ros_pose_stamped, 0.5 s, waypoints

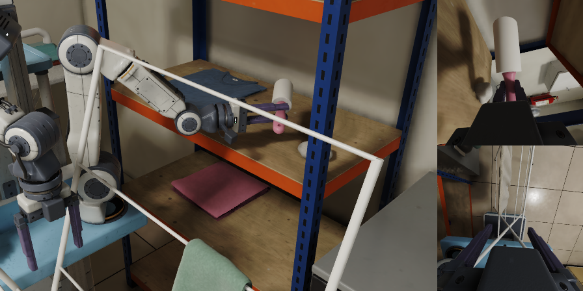R 518 -45 115, 0 0 -100, 0 -100 0, 80. L 545 575 217, 54 84 0, 11 -7 99, 18. Camera 1212 -302 717, -63 61 -48, 69 72 1
right_pose: {position: {x: 0.5180, y: -0.0452, z: 0.1148}, orientation: {x: -1.000, y: 0.000, z: 0.000, w: 0.000}}
right_gripper: {position: 0.0800}
left_pose: {position: {x: 0.5445, y: 0.5754, z: 0.2171}, orientation: {x: 0.245, y: 0.662, z: 0.691, w: 0.155}}
left_gripper: {position: 0.0182}

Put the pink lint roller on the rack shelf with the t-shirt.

right_pose: {position: {x: 0.5180, y: -0.0451, z: 0.1148}, orientation: {x: -1.000, y: 0.000, z: 0.000, w: 0.000}}
left_pose: {position: {x: 0.4751, y: 0.6576, z: 0.1487}, orientation: {x: 0.168, y: 0.747, z: 0.633, w: 0.110}}
left_gripper: {position: 0.0000}
